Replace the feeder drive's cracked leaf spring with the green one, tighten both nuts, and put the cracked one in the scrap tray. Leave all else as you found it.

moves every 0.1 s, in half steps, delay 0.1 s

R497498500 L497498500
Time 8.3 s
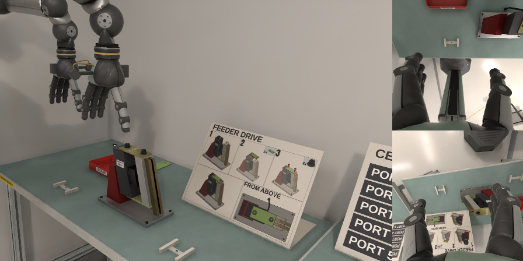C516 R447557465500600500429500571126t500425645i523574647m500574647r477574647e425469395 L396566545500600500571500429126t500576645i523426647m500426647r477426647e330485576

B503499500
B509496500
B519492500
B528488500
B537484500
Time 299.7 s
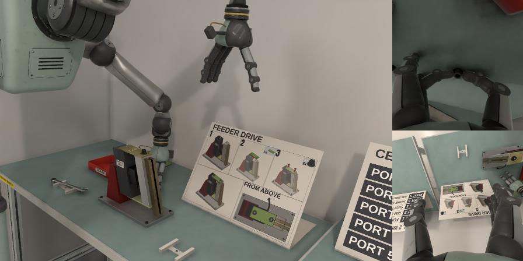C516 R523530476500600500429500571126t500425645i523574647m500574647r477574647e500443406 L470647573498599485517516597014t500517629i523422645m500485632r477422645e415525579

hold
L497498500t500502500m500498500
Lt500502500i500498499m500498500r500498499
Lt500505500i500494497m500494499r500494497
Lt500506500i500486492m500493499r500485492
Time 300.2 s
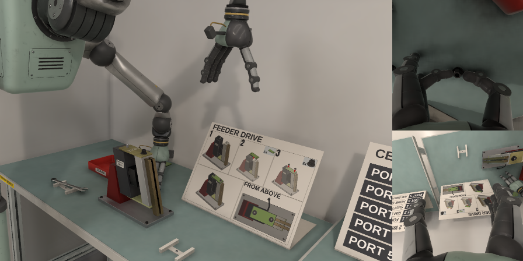C516 R523530476500600500429500571126t500425645i523574647m500574647r477574647e500443406 L470647574498599485517516597017t500519628i523422645m500484632r477422645e415525579

Lt500504500i500483490m500495499r500485492
Li500484489r500483489
Li500489492r500488491
hold
Lt500500501i500493494r500495496
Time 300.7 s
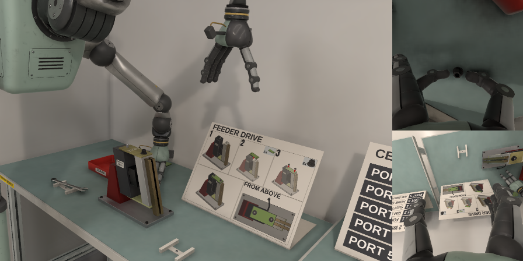C516 R523530476500600500429500571126t500425645i523574647m500574647r477574647e500443406 L470647574497599485517516597028t500524628i523403634m500478631r477402633e415525579

L497496500i500496496
hold
L497496500i500499499
L498494499
L498492499
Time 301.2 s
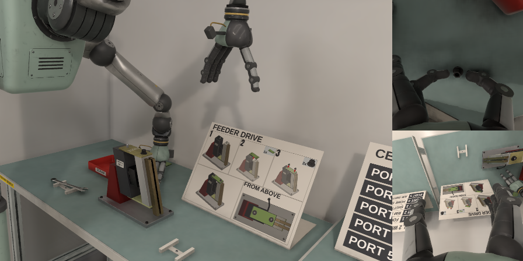C516 R523530476500600500429500571126t500425645i523574647m500574647r477574647e500443406 L470647574497599485517516597028t500524629i523398630m500478631r477397629e415525579

L496488499
L494482501
L497478500
L497474500
L498478499
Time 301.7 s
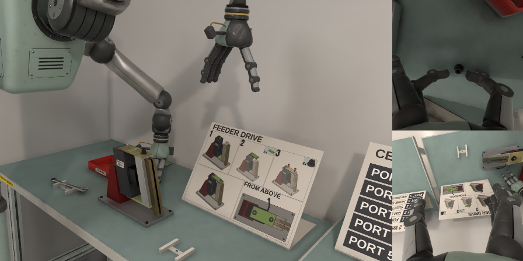C516 R523530476500600500429500571126t500425645i523574647m500574647r477574647e500443406 L470643574498599485517515597028t500524629i523397629m500478631r477397629e415523581

hold
hold
hold
Re498506506 L494488501501502498500t500503500m500497500
L492476504504506498500t500507500m500493500
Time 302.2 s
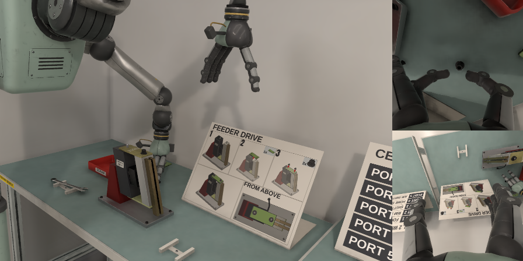C516 R523530476500600500429500571126t500425645i523574647m500574647r477574647e500443406 L471640574498599485518515597028t500524629i523397629m500478631r477397629e414521583

L490456510507510498500t500510500m500490500
L491440511510514497500t500511504m500489504
L489438511512516497500t500508503
L488444509511516499500t500505503m500496503
L491458505508512499500
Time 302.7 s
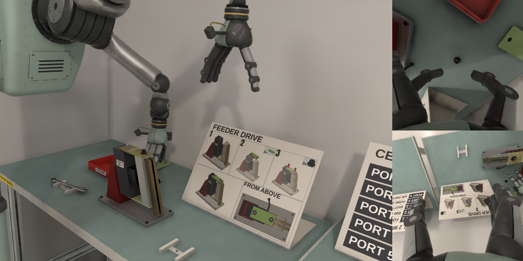C516 R523530476500600500429500571126t500425645i523574647m500574647r477574647e500443406 L468627576499600494529506595051t500535632i523397629m500466634r477397629e411511590

L494474505506508499500
L496486502
L497494500
hold
hold
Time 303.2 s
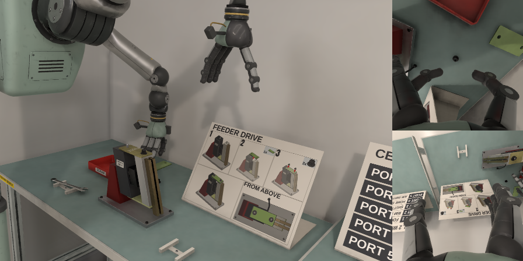C516 R523530476500600500429500571126t500425645i523574647m500574647r477574647e500443406 L468623577499600497534503594053t500536633i523397629m500465635r477397629e410506591

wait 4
R497498498
R499500494502502501500
R501502488503504500500
R502502484503504500500e497508485
R503504480504506501500
